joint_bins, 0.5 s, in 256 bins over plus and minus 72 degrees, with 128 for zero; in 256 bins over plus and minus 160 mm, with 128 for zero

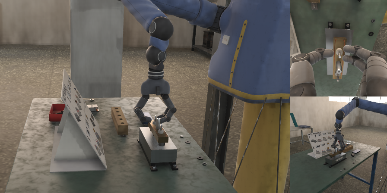R joints 105 2 -108 104 -69 12 22, 620 187 117, -4 1 -100, -98 20 4, 24, tips 0 -24 159, 15 22 160, -15 22 160. Torso joints 725. Base. Camera 1184 1356 604, -39 -88 -29, -92 39 5

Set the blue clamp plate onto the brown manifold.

134 129 132 129 125 135 128 39 128 128 128 128 128 128 128 128 128 127 128 128 128
